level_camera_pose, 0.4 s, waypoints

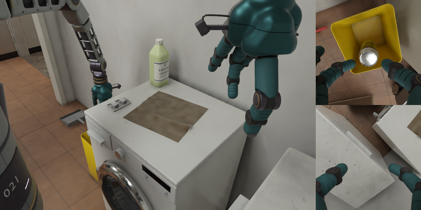R 192 297 438, 0 100 0, 0 0 100, 110, tips 0 -71 232, 37 165 206, 0 67 235, -37 165 206. L -345 910 1241, 0 100 1, 46 1 -89, 67, tips 0 49 229, 37 -124 232, 0 -46 230, -37 -124 232. Camera 1506, 0 56 83, 100 0 0
R548574359500600500500500600110t500500500i500500500m500500500r500500500 L414727560500600501546501411067t500500500i500500500m500500500r500500500

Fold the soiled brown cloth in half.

Rt500501500m500501500 L414727560500600501546501411077t500505503i500465479m500495505r500465479
